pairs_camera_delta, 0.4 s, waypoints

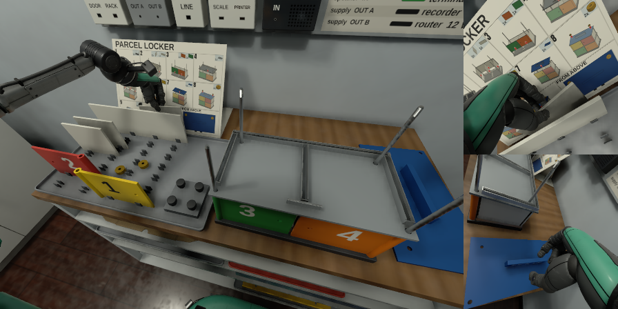R 498 37 315, 4 67 74, -70 -51 50, 16, tips 15 25 125, 15 69 125, 6 43 74, -10 40 66, -21 39 59. L -241 -159 634, 4 67 74, -26 72 -64, 1, tips 16 -39 124, 21 -56 126, 4 -54 125, -13 -52 122, -28 -51 109. Base. Head 15 40. Camera 478, -4 -67 -74

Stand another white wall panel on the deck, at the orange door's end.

R: position x=+0 y=+0 z=+0 grip=-1 thumb thumb_x=+0 thumb_y=+0 thumb_z=+0 index index_x=+0 index_y=+0 index_z=+0 middle middle_x=+0 middle_y=+0 middle_z=+0 ring ring_x=+0 ring_y=+0 ring_z=+0 little little_x=+0 little_y=+0 little_z=-1 | L: position x=+0 y=-7 z=-7 rotation rx=+0.1 ry=+0.0 rz=+0.0 grip=-1 thumb thumb_x=+1 thumb_y=-14 thumb_z=-5 index index_x=+0 index_y=+11 index_z=-4 middle middle_x=+0 middle_y=+3 middle_z=-1 ring ring_x=+0 ring_y=+2 ring_z=-1 little little_x=+0 little_y=+0 little_z=+0 | base forward=+0 left=+0 turn_left=+0.0
